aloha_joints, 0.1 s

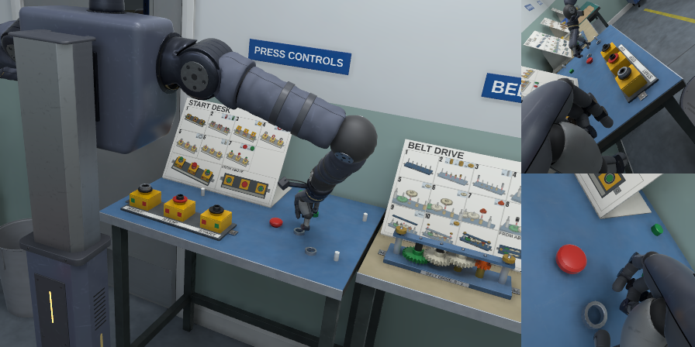R joints 9 75 -51 99 72 -18 -10, 412 -383 28, 0 0 -100, 87 50 0, 30, tips 15 16 107, 16 78 107, 7 44 74, -10 40 66, -21 39 59. L joints 32 72 -48 86 129 -81 -102, 398 359 171, -5 -26 -97, 16 95 -26, 19, tips 15 -23 125, 15 -70 125, 6 -43 74, -10 -41 66, -22 -39 59. Torso joints 789. Camera -843 -676 700, 88 30 -38, 36 -93 8
[0.556, 1.262, -0.838, 1.498, 2.244, -1.413, -1.787, 0.20, 0.015, -0.023, 0.125, 0.015, -0.070, 0.125, 0.006, -0.043, 0.074, -0.010, -0.041, 0.066, -0.022, -0.039, 0.059, 0.162, 1.305, -0.882, 1.732, 1.250, -0.307, -0.183, 0.31, 0.015, 0.016, 0.107, 0.016, 0.078, 0.107, 0.007, 0.044, 0.074, -0.010, 0.040, 0.066, -0.021, 0.039, 0.059, 0.789]

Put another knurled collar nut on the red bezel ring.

[0.556, 1.262, -0.838, 1.497, 2.244, -1.413, -1.788, 0.20, 0.015, -0.023, 0.125, 0.015, -0.070, 0.125, 0.006, -0.043, 0.074, -0.010, -0.040, 0.065, -0.021, -0.039, 0.059, 0.160, 1.290, -0.886, 1.715, 1.248, -0.301, -0.193, 0.31, 0.015, 0.016, 0.107, 0.017, 0.079, 0.108, 0.007, 0.044, 0.074, -0.010, 0.040, 0.065, -0.021, 0.039, 0.059, 0.789]
